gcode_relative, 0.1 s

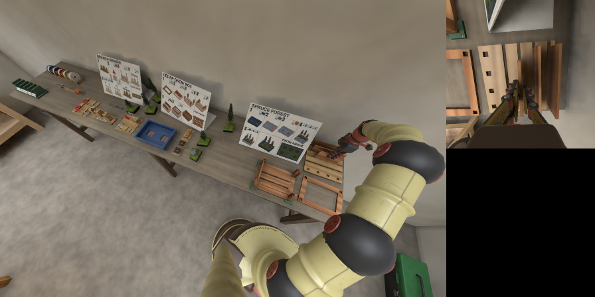R 768 -40 97, 0 0 -100, 97 25 0, 7. Base. Camera 35 232 928, 37 30 -88, 62 -78 0

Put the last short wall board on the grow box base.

G91 G1 X-18.6 Y5.8 Z15.4 A0.1 B0.0 C-6.2 S0.1
